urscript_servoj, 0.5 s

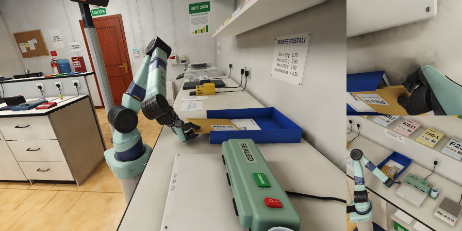R joints 91 -41 83 136 79 90 51, 301 222 50, 7 98 -19, -11 -18 -98, 0, tips 15 38 124, 21 52 125, 5 53 125, -12 53 120, -28 49 108. Camera 758 -218 372, -76 53 -36, 60 79 -10
servoj([1.5910, -0.7118, 1.4554, 2.3678, 1.3835, 1.5789, 0.8838])
rq_move(255)
set_thumb([0.015, 0.038, 0.124])
set_index([0.021, 0.052, 0.125])
set_middle([0.005, 0.053, 0.125])
set_ring([-0.012, 0.053, 0.120])
set_little([-0.028, 0.049, 0.108])

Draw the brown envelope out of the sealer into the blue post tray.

servoj([1.6220, -0.7168, 1.5382, 2.3071, 1.4302, 1.5720, 0.9585])
set_thumb([0.014, 0.069, 0.108])
set_index([0.020, 0.035, 0.115])
set_middle([0.005, 0.041, 0.119])
set_ring([-0.011, 0.048, 0.118])
